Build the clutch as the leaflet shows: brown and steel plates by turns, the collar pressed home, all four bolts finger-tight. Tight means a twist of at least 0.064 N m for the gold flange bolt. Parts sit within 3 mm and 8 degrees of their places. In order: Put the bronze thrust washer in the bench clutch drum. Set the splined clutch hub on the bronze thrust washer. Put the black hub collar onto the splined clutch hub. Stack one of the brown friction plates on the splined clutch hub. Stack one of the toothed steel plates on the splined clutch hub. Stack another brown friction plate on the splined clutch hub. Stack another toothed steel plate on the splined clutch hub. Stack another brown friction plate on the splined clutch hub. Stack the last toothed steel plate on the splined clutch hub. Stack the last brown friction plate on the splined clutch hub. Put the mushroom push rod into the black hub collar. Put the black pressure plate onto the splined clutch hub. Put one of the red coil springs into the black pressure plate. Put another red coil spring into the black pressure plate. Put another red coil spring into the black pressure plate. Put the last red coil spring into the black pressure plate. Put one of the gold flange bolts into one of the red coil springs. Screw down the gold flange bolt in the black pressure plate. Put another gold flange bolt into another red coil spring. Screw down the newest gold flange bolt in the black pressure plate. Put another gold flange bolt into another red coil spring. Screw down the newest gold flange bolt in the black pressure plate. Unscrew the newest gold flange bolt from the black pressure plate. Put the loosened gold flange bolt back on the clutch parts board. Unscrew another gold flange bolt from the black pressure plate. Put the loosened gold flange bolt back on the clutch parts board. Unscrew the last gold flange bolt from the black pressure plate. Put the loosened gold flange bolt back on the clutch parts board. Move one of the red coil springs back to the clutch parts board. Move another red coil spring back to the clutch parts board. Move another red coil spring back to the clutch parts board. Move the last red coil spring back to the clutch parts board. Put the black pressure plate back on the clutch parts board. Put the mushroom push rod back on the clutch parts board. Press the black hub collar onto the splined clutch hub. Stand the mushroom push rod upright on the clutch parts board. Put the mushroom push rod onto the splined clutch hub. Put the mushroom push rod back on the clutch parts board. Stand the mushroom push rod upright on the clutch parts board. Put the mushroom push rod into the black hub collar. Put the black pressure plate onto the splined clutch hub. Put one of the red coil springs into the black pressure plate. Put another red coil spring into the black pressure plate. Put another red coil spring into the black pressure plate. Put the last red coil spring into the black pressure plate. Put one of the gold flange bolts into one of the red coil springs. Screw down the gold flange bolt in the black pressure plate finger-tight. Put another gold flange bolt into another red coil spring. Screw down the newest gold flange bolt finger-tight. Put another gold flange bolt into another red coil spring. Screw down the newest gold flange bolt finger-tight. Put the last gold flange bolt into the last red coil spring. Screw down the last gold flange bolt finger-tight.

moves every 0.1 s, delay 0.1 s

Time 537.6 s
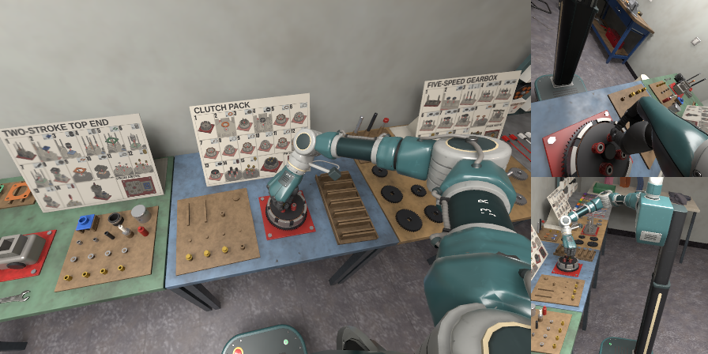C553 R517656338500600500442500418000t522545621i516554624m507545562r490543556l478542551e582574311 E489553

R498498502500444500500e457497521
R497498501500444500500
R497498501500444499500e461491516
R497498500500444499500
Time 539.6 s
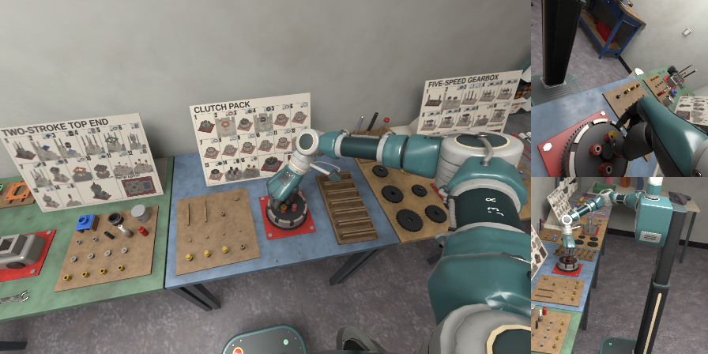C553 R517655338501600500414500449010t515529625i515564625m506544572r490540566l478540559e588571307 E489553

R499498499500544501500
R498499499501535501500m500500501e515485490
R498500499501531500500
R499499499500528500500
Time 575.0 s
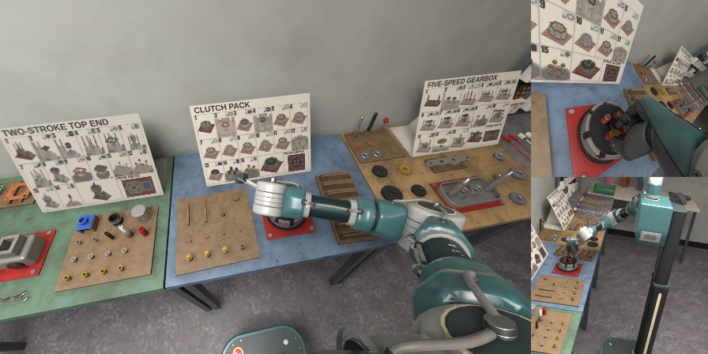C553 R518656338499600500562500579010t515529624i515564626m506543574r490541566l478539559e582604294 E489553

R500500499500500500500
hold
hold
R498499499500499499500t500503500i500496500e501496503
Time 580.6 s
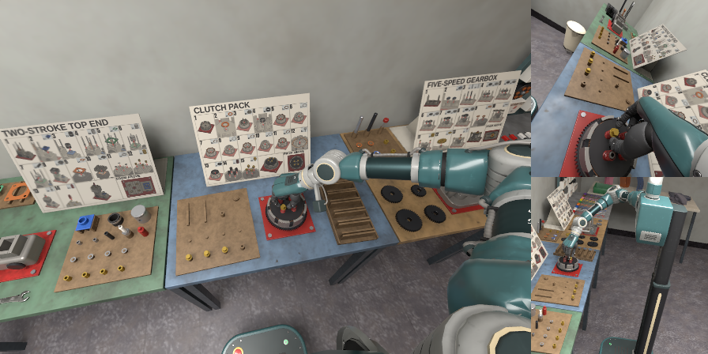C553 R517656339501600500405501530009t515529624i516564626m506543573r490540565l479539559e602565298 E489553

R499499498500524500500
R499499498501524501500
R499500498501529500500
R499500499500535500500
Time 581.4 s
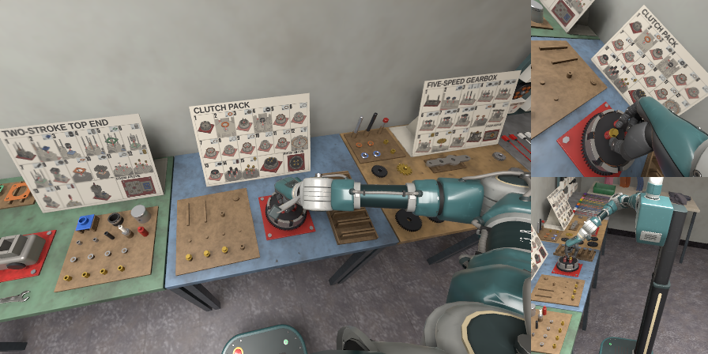C553 R517656339500600499472501596009t515529624i516564626m506543574r490540566l479539560e599583294 E489553

R499501499501554500500e464530516
R499501498500554500500
R499500498500549499500
R499501497500530498500
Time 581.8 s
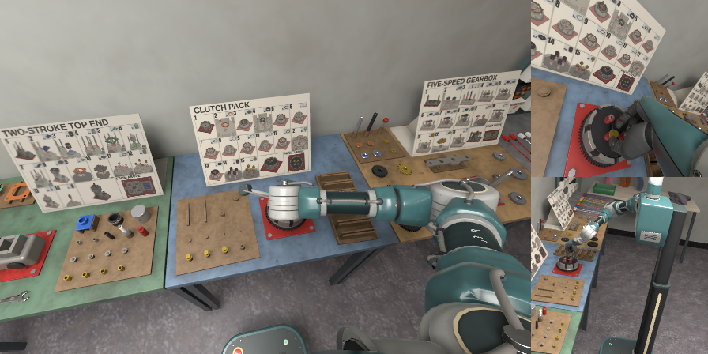C553 R518656339499600500549500587009t515529624i516564626m506543574r490540566l479539560e584596299 E489553

hold
hold
R499499499
hold
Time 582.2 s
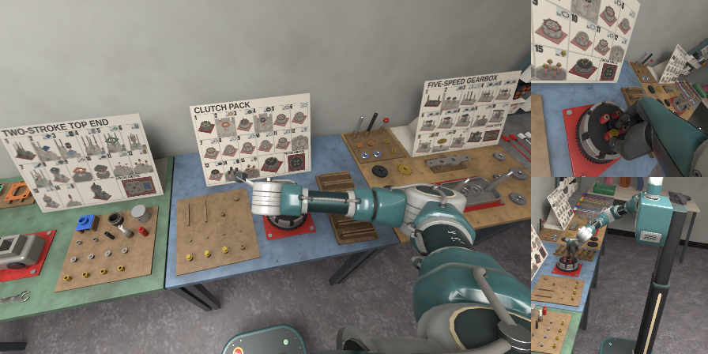C553 R518656338500600501563499578009t515529624i516564626m506543574r490540566l479539560e582597300 E489553

hold
R498500499
R498500499
hold
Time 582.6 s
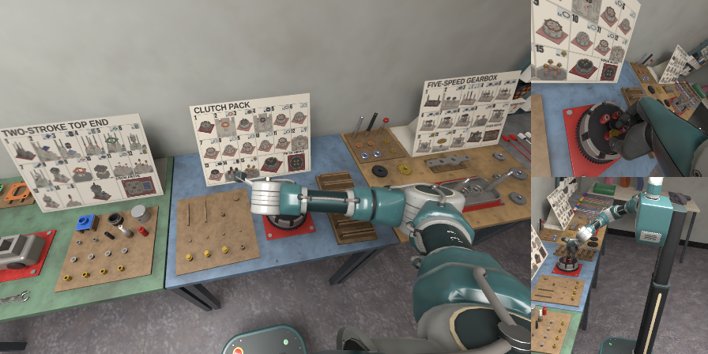C553 R518656338501600500563499578009t515529624i516564626m506543574r490540566l479539560e581597300 E489553

hold
Rt500501500i500499500
R500500499500499501500t499505500i500495500
R500500499500498501500
R500499499500496500500t500505500i500494500
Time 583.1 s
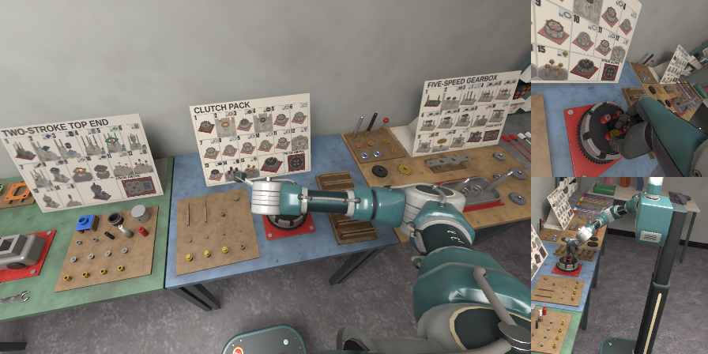C553 R517656338500600500562500579004t515533625i516560626m506543574r490540566l479539560e582597300 E489553

R499499499500492500500t500505500i500494500
R499500499500482500500t500501500i500497500e515488498
R500500499500471499500t501505498i501495498
R500500499500459499500t501509497i502491496m500500497r500500498l500500497
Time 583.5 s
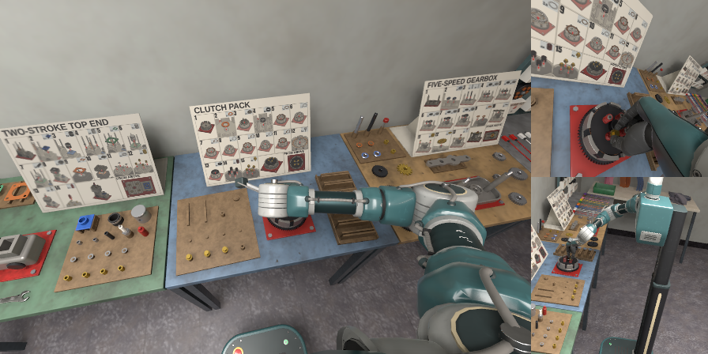C553 R518656339500600500539500592002t515534625i516558626m506543574r490540566l479539560e588593299 E489553

R499499498500449500500t501512496i502489496r500500497l501500497e538469487
R499499498500445500500t500512496m500500497r500500497
R499499499500445500500i502489496m500500497r500500497l501501498
R499499499499450500500m500500497r500500497l501500498
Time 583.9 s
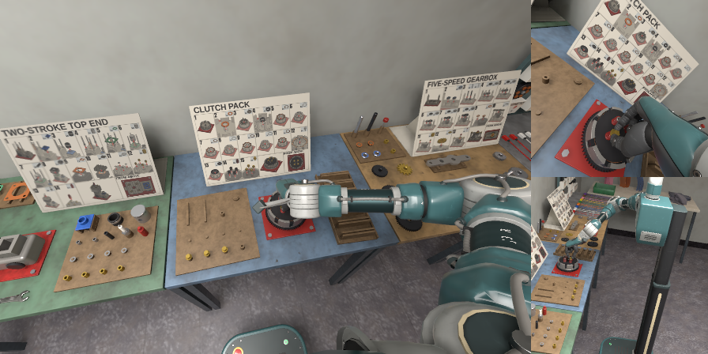C553 R517656338501600500463501593000t516536624i516558626m506543570r490540562l479539556e601580293 E489553

R499500499499456501500m500500497r500500497l500500498e511469501
R499499499500461501500m500500497r500500497l500500498
R499499499500469501500
R499499499500476501500m500500497r500501498l500501498
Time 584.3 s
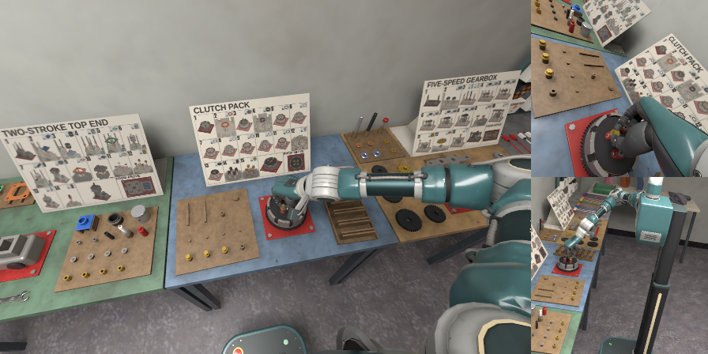C553 R517656338500600500419500558000t515535624i517557625m506544567r490540559l479540554e603569295 E489553

R499499499500479500500e491475515
R499500499500479499500i501489496m500500497r499501498l500501498
R500500499500478499500e491491510
R499500499500477500500e498511500
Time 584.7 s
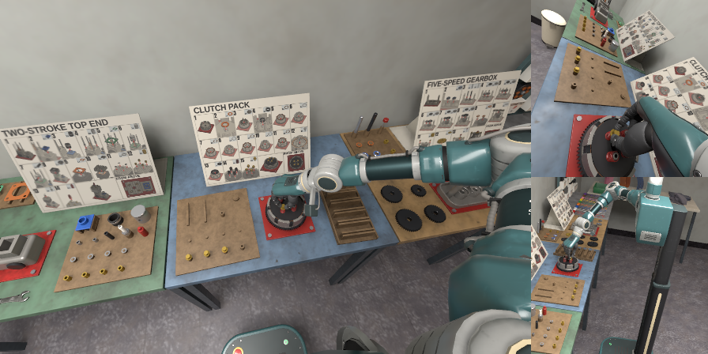C553 R517656339501600500405501530000t516535624i516557625m506544564r490541557l478541551e599561301 E489553

R499500499500475500500m500501499r500502499l500501499e500523496
R500500498500473500500e498526496
R499500498499471500500e493525500
R499500499499462499500
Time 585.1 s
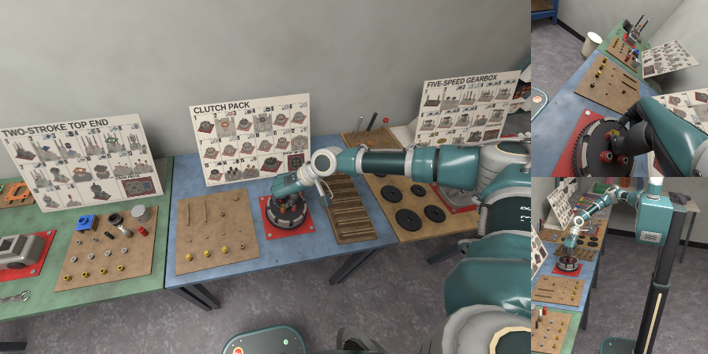C553 R517656339500600500400500491001t516535624i516557625m506545563r490543556l478542551e598570300 E489553

R499500499500452499500
R499500498499446500500
R499500498499444499500e458507526
R499499499499443499500
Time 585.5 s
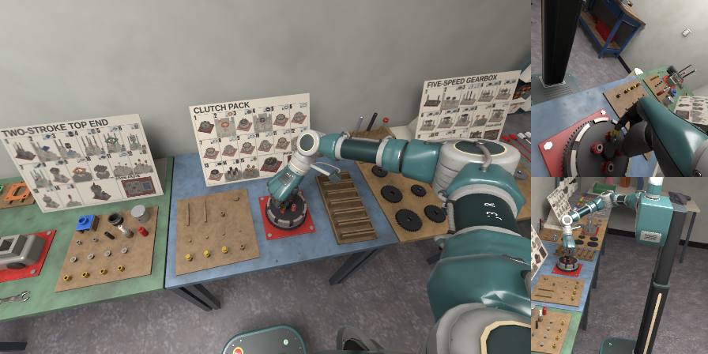C553 R517656338499600500434500425001t516535624i516557625m506545563r490543556l478542551e584575309 E489553

R500499499500444499500e456500523
R500499498500444499500
R499499498500444498500e461493516
R499499499500444498500e464489514
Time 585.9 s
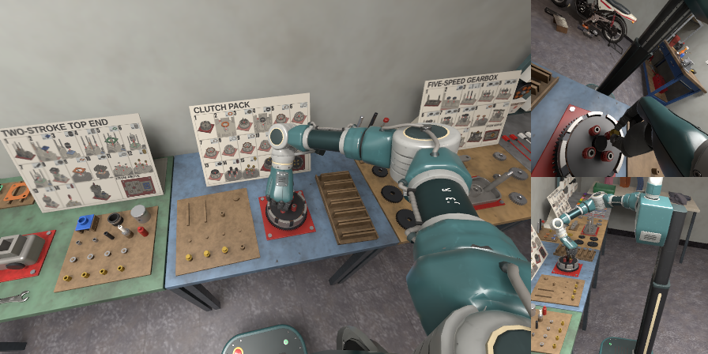C553 R517656338499600500510500401001t516535624i516557625m506545563r490543556l478542551e568573317 E489553

R499499499500446498500
R500499498500464498500
hold
hold
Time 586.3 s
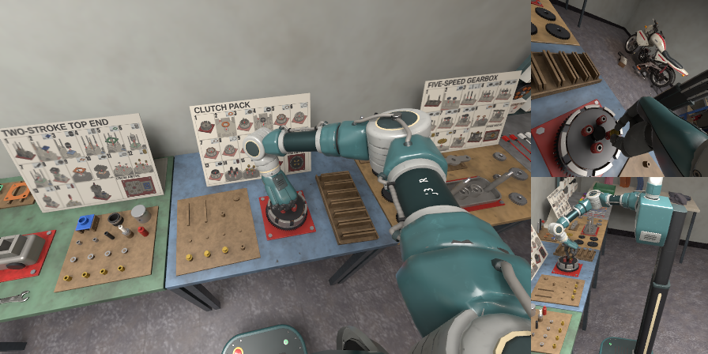C553 R518656338500600500558500419001t516535624i516557625m506545563r490543556l478542551e561571320 E489553

R499499499
Rt499509497i502491497
R498499499500502500500t500503499i501496499
R499499499500507500500t500499500i500501500
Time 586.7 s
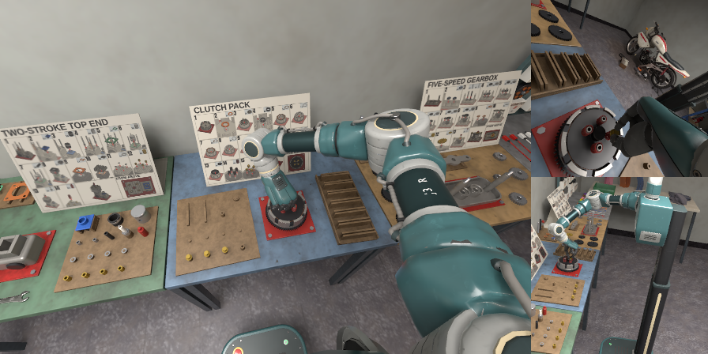C553 R517656338500600500557500418001t516535624i516558626m506545563r490543556l478542551e561571320 E489553

R499499498500524500500t500499500e507502498
R499499498501542500500t500498500i499501500
R500499499501551500500t500498500i499502500
R501499499500554501500t500496500i499503500e533505488
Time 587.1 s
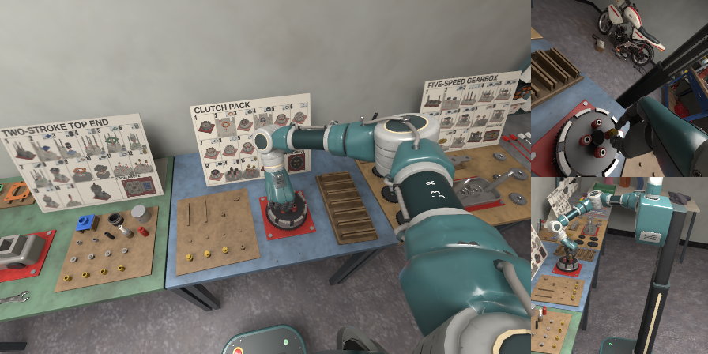C553 R517655338501600500508500400005t516533624i515560626m506545563r490543556l478542551e568573318 E489553

R500499498500554501500i499503499
R499499498500553501500t500498500m500500502r500499502l500499501
R499499498501553501500i500502500m500497504r500497503l501497503e542499478
R499499499501554501500m500499507r500498506l500499504
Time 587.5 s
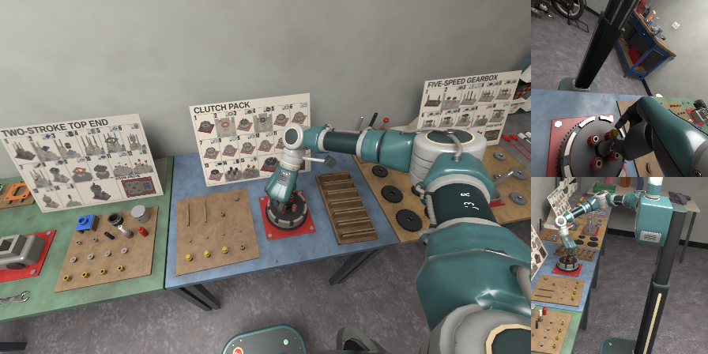C553 R517655338500600500442500419009t516530624i515563625m506544564r490542557l478541551e580574312 E489553

R500500499501554501500t499500500m500500504r500499504l500499503
R500500498500553501500m500500503r500500503l501499506e534491476
R499499498500545501500m500500502r500500502
R498499498501535501500m500500502r500500502e516484490
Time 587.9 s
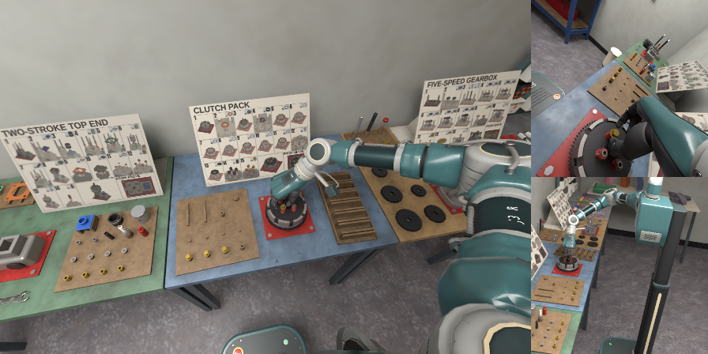C553 R517655338501600499401500483009t515530624i515565626m507543569r490540562l479539557e595571302 E489553

R499500498501530500500m500500502r500500502
R499499499501529500500m500500502r500500502
R499499498501527500500m500500502r500500502e506495495
R498499497500524501500m500500502
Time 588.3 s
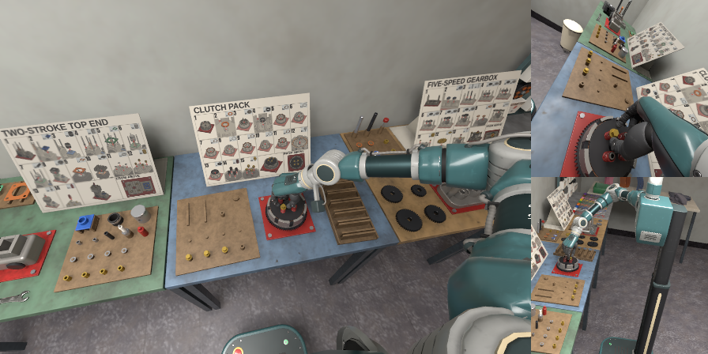C553 R517655339501600500405501533009t515530624i515565626m507543572r490540565l479539559e601564299 E489553

R499499498500524501500
R499500499500525500500m500501502
R499500499500529500500
R499499499501535500500
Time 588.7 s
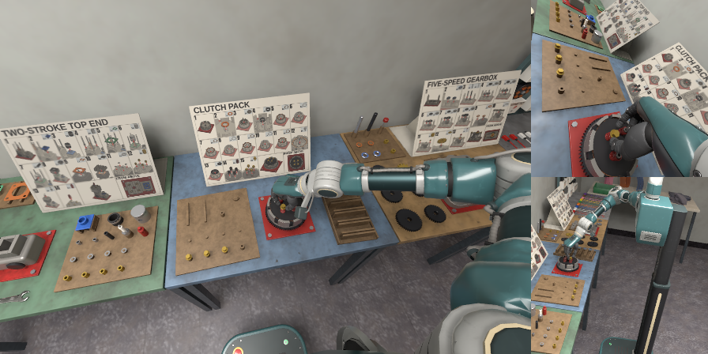C553 R517655338500600499420501561009t515530624i515564626m507543574r490540566l479539559e603568295 E489553

R499499500501539500500
R499499500501545500500
R499499500501551500500e479529507
R498500500501554500500
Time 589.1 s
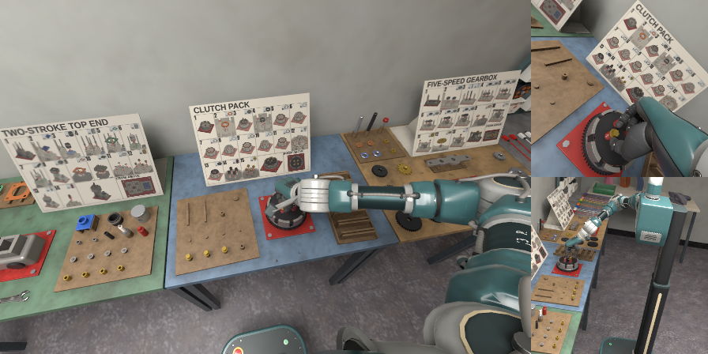C553 R517655339500600499480500598009t515530624i515564625m507544574r490540566l479539559e599583293 E489553

R498501500500554500500
R499501498500554499500e459531515
R499501498500550499500
R499500498500531499500
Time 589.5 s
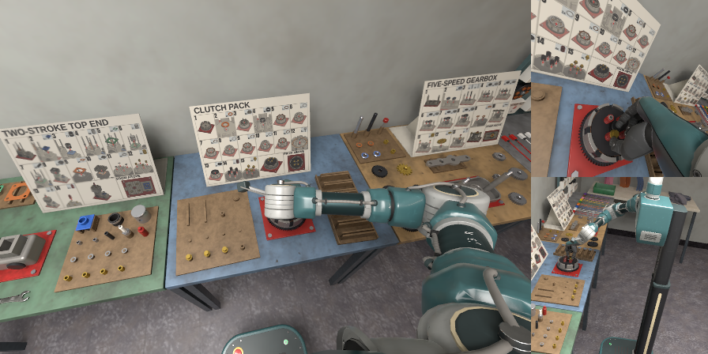C553 R517655339499600500548500588009t515530624i515564625m507544574r490540566l479539559e588594298 E489553

R499501497499512499500
R500500498
hold
R499499499500499499500
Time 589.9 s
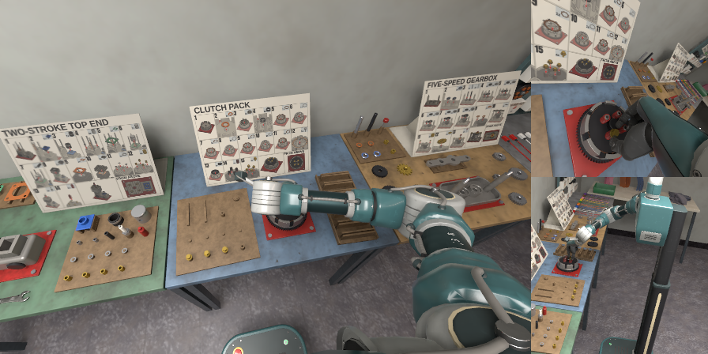C553 R517656338500600500564500577009t515530624i515564625m507544574r490540566l479539559e581598299 E489553

R498500499
Rt500505500i500495500
R499500499500498500500
R500500499500496500500i500494500
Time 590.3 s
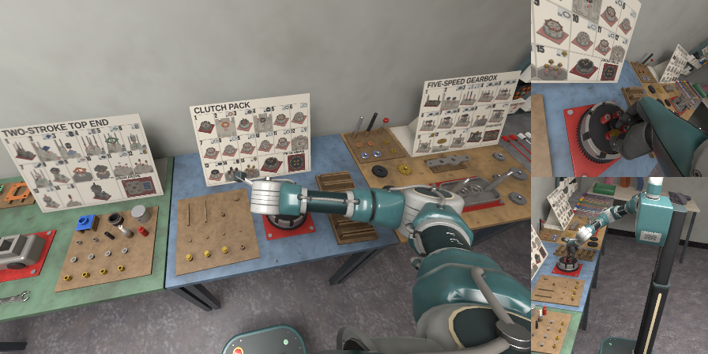C553 R517656338500600500562500578004t515533624i515561626m507544574r490540566l479539559e581598299 E489553

R500499499500495500500t500504500i501494500
R499499499500488500500t500501500i500497500
R499500499500477500500t501504499i501495498m500500499e519485498
R499500498500464500500t501508497i502491496m500500497r500500498l500501498
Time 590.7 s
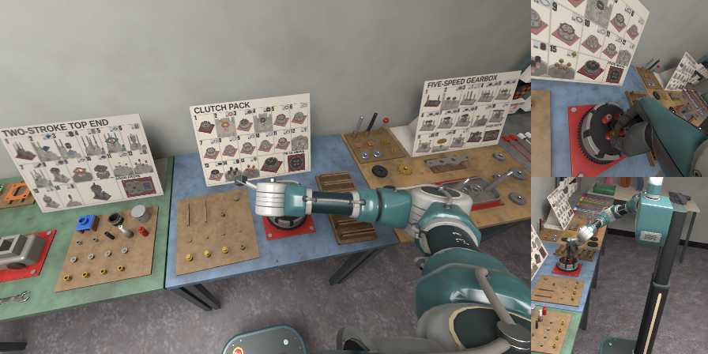C553 R517656338500600500551500586002t515534625i516559626m507544574r490540566l479539559e584597299 E489553

R500500498500453500500t501511496i502489495r500500497l501500497
R499499499500447500500i502489496m500500497r500500497l501500497e539467485
R499499499500445500500m500500497r500500497l501500497
R499499498500447500500m500500497r500500497
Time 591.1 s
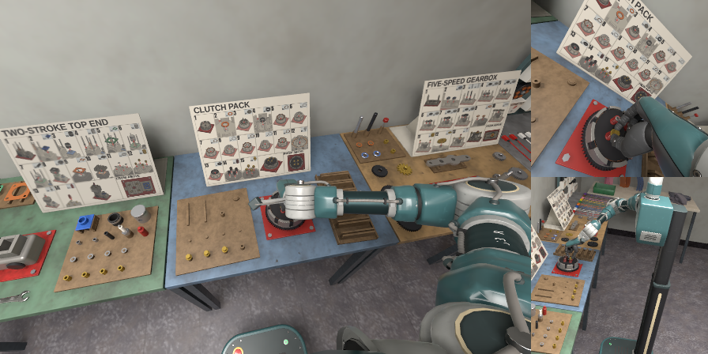C553 R517656339501600499473501596000t516536624i516558625m507544570r490540562l479539556e600582293 E489553

R499499498500453500500m500500497r500500497l500500498
R499500499499458500500t500510497m500500497r500500497l500500498e507471505
R499500499499465501500
R499499499500473501500m500500497r500501498l500501498
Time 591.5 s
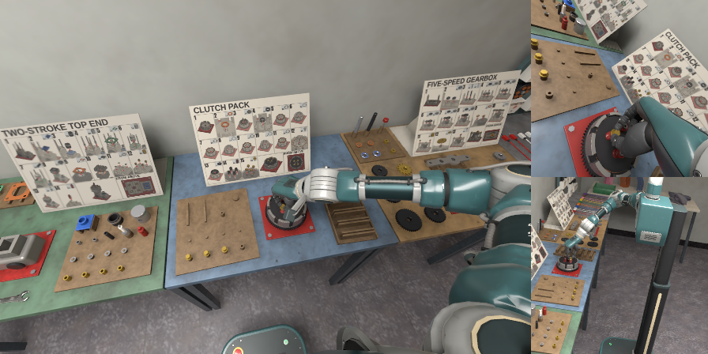C553 R517656338501600499425501566000t516536624i516558625m507544567r490540559l479539554e603574293 E489553

R499499499500476500500e492474515
R499500499500477500500m500500497
R500500500500478500500m500501498r499501499l500501499
R500500499500476499500e496505503
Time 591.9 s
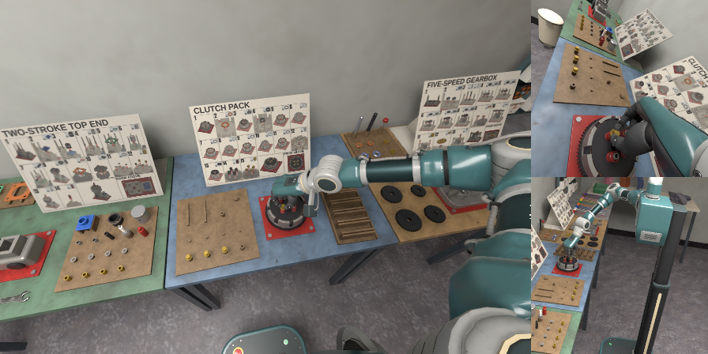C553 R517656339500600500405500532001t516535624i516557625m507544564r490541557l479540552e600562300 E489553

R499500499500474499500e499521497
R499500498499473500500r500501499l500501499e498526496
R499500498499472500500e494525499
R499500498499463500500
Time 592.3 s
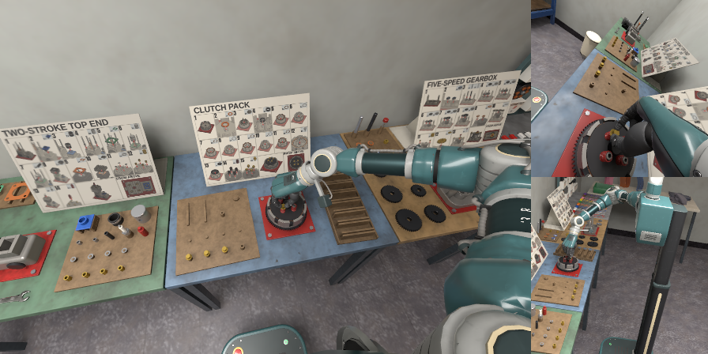C553 R517656339501600500400501493001t516535624i516557625m507545563r490542556l478542551e598571300 E489553

R499500498500451500500
R499500499500445500500
R499500498499444499500e458506527
R499499498499444498500
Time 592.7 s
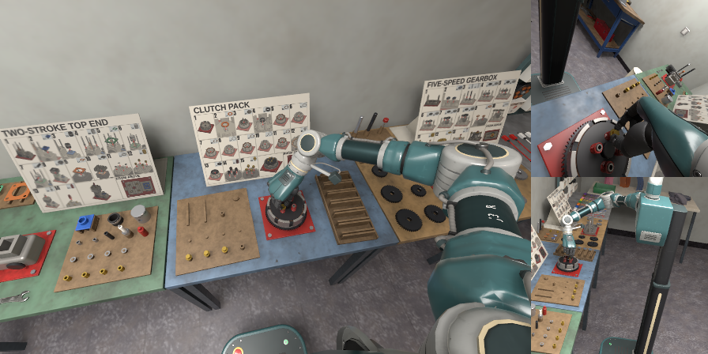C553 R517656338499600501432500426001t516535624i516557625m507545563r490542556l478542551e585575309 E489553

R499499498500444498500
R499499498500444499500e457498520
R499499498499444498500e459491518
R499499499500444498500
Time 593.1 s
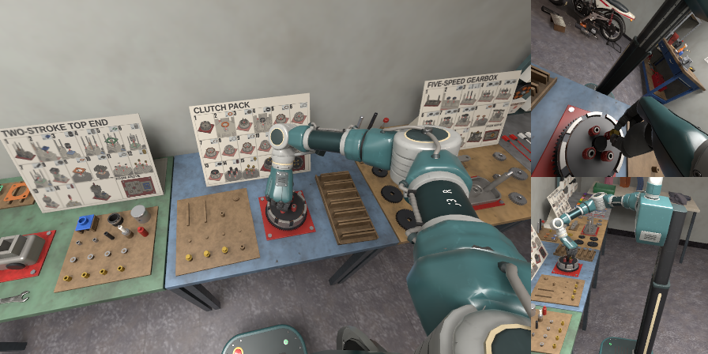C553 R517656338499600500508500400001t516535624i516557625m507545563r490542556l478542551e568574317 E489553

R500499499500445498500e470491511
R500499499500462498500
R499499499500484498500
hold
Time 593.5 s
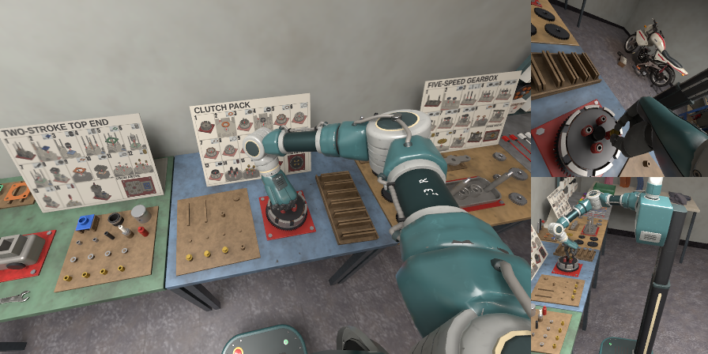C553 R518656338500600500558500419001t516535624i516558625m507545563r490542556l478542551e561571320 E489553

hold
R499499498500503500500t499506498i501493498r500501500
R499500498500508500500t500501500i500499500r500501500
R499499498501526500500t500499500i500501500r500499500
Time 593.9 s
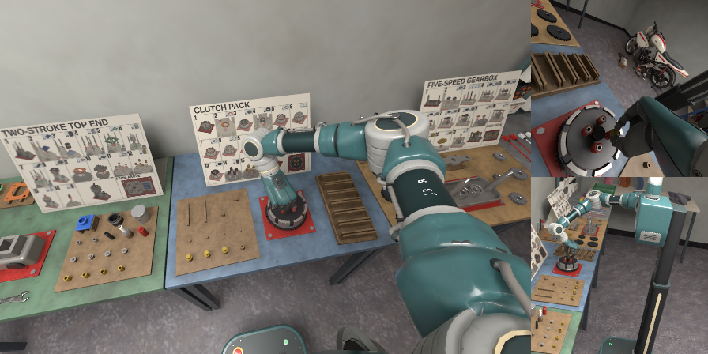C553 R517656338500600500556500417001t516535624i516558625m507545563r490542556l478542551e561571320 E489553

R499499498501544500500t500498500i500501500r500499500e520506493
R500499499500552501500t500498500i500502500
R500499499500553501500t500498500i499502500
R500499499500554501500t501498500i500503500e537504484
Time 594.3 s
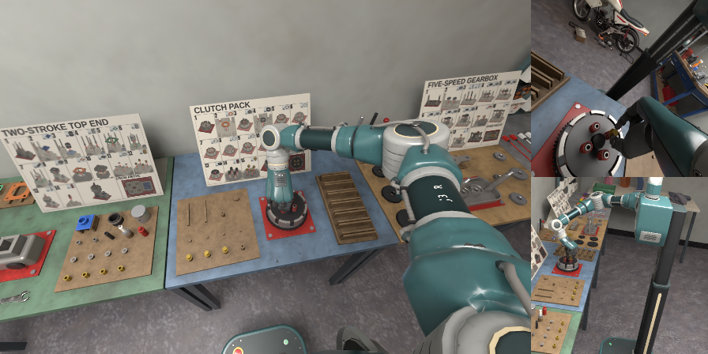C553 R517655338500600500486500401006t516532624i516561626m507545563r490542556l478542551e572574315 E489553

R500499498500554501500t500498500m500500502r500500501l500499501
R499499498501554500500i500502500m500501503r500499504e542497478
R499500498501553500500t499499500i499501500m500500504l501498505
R499499499501553501500m499499505r500499507l501499503
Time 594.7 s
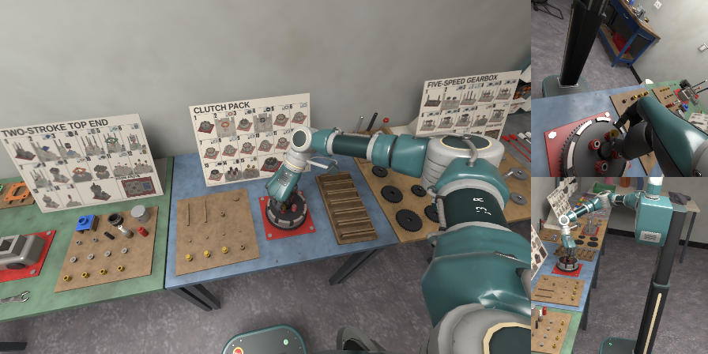C553 R517655338501600500419501441009t516530624i516564626m507545566r490541559l478540553e589574307 E489553

R500499499501552501500l501499506e535491475
R499499498501545501500r500500504
R499499498501536501500m500500502r500500502l500499504e516484490
R499500499501531501500m500500502r500500502l500500502
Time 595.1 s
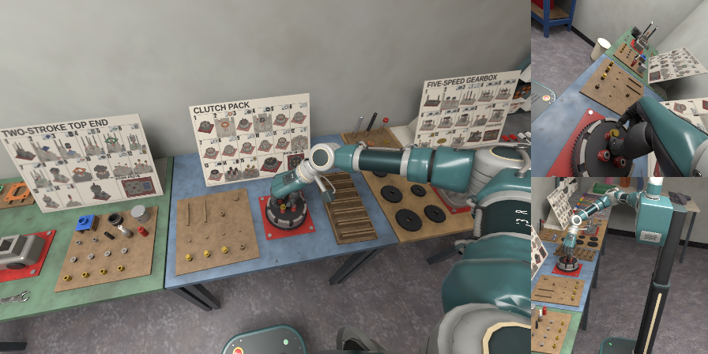C553 R517655338501600499400501504009t515530624i515564626m506544570r490540565l479539559e599569299 E489553

R499499499501529501500m500500502
R499499498501526500500m500500502e504489498
R499499497500523500500m500500502
R498499498500523501500m500500502
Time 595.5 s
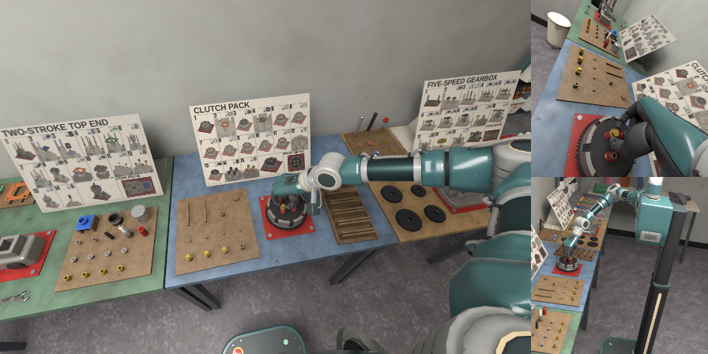C553 R517655339501600500407501538009t515530624i515564626m506544572r490540566l479539560e601565298 E489553

R499500498500524500500m500500502
R499500499500528500500
R499500500501534500500
R499499500501539500500e497523495
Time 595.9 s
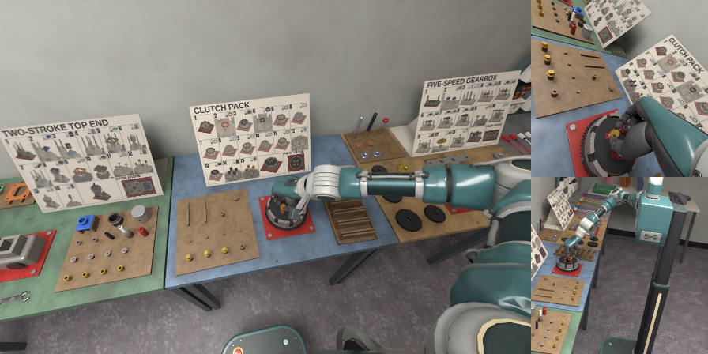C553 R517656338500600499434501575009t515530624i515564626m506544574r490540566l479539560e604574293 E489553

R499499500501545500500
R498499500501551500500
R498500499501554500500e471531513
R499500499501554500500
